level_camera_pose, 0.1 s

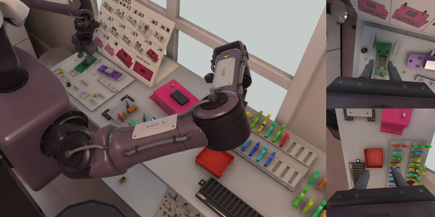R 204 835 629, 0 100 0, 59 0 81, 60. L -358 987 1108, -19 97 13, 81 23 -55, 37. Base. Camera 1038, 0 77 63, 100 0 0
R551709407500600500559500581060 L411747527481597513581523445037 B500500500

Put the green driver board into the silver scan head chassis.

L410748527481597513581523446037
